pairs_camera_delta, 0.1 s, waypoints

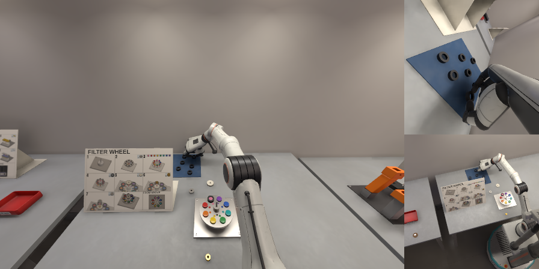R -60 161 987, -4 62 78, -100 4 -8, 14, tips 24 41 154, 25 90 156, 9 62 96, -14 59 85, -31 57 78. Base. Camera 629, 0 -88 -47

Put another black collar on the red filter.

position x=-2 y=-1 z=-15 rotation rx=-0.3 ry=-1.1 rz=-0.8 grip=-3 thumb thumb_x=+0 thumb_y=+2 thumb_z=-1 index index_x=+1 index_y=-2 index_z=-1 middle middle_x=+0 middle_y=+0 middle_z=+0 ring ring_x=+0 ring_y=+0 ring_z=+0 little little_x=+1 little_y=+1 little_z=-1 | base forward=+0 left=+0 turn_left=+0.0
